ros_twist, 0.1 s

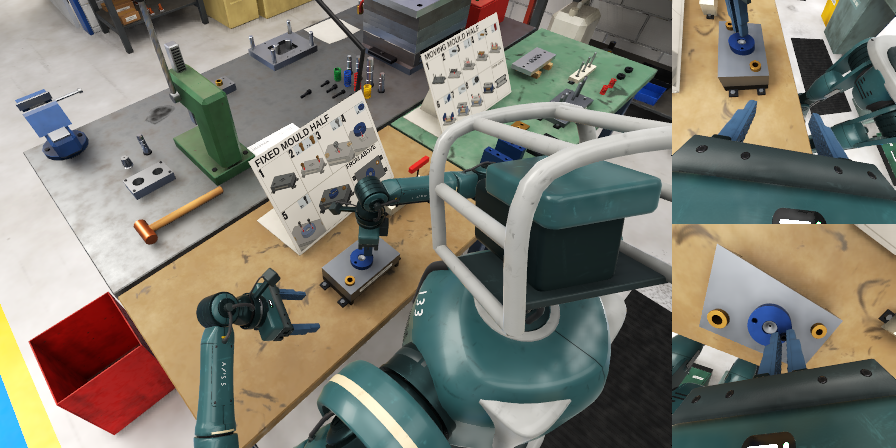R 405 -140 87, 1 -1 -100, 67 -74 1, 9. L 356 105 140, -25 -73 -64, -94 33 0, 73. Base. Camera -10 322 948, 48 -41 -77, -68 -73 -3

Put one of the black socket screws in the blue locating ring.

right_twist: {linear: {x: -0.003, y: 0.004, z: 0.008}, angular: {x: 0.07, y: 0.04, z: -2.00}}
right_gripper: {position: 0.005}
left_twist: {linear: {x: 0.000, y: 0.000, z: 0.000}, angular: {x: 0.00, y: 0.00, z: 0.00}}
left_gripper: {position: 0.073}
cmd_vel: {linear: {x: 0.000, y: 0.000}, angular: {z: 0.00}}
